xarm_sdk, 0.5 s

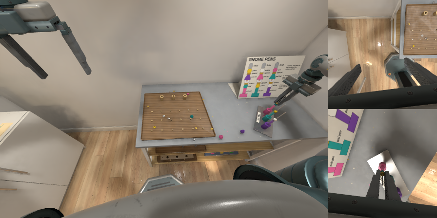R 449 -807 943, 0 0 -100, -99 -14 0, 13. L 504 249 1249, 0 0 -100, 0 -100 0, 128. Base. Camera 129 -15 1459, 61 -11 -79, -18 -98 0
right.set_servo_cartesian([449.3, -807.4, 942.9, -179.9, 0.0, -81.9])
right.set_gripper_position(83)
left.set_servo_cartesian([503.5, 249.2, 1249.2, -179.9, 0.1, 0.0])
left.set_gripper_position(850)
base.move(0.0, 0.0, 0.0)

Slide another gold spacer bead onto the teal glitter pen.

right.set_servo_cartesian([448.5, -805.0, 943.4, -179.9, 0.0, -81.9])
right.set_gripper_position(249)
left.set_servo_cartesian([503.5, 249.0, 1249.3, -180.0, 0.1, 0.0])
base.move(0.0, -0.2, 0.0)
